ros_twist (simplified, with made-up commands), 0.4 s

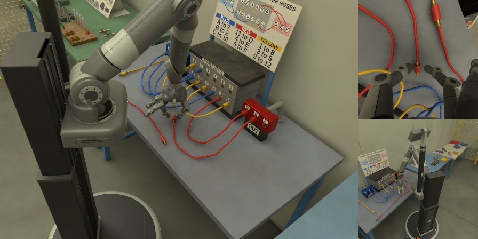R 367 264 59, 1 3 -100, -98 18 -1, 28, tips 0 -27 176, 30 124 157, 0 25 178, -30 125 157. Base. Camera 228 -830 1026, 11 73 -67, 99 -11 5

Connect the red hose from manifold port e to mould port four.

twist: {linear: {x: 0.003, y: 0.000, z: -0.067}, angular: {x: 0.00, y: -0.02, z: 0.04}}
gripper: {position: 0.028}
thumb: {thumb_x: 0.000, thumb_y: 0.000, thumb_z: 0.000}
index: {index_x: 0.000, index_y: 0.000, index_z: 0.000}
middle: {middle_x: 0.000, middle_y: 0.000, middle_z: 0.000}
ring: {ring_x: 0.000, ring_y: 0.000, ring_z: 0.000}
cmd_vel: {linear: {x: 0.000, y: 0.000}, angular: {z: 0.000}}
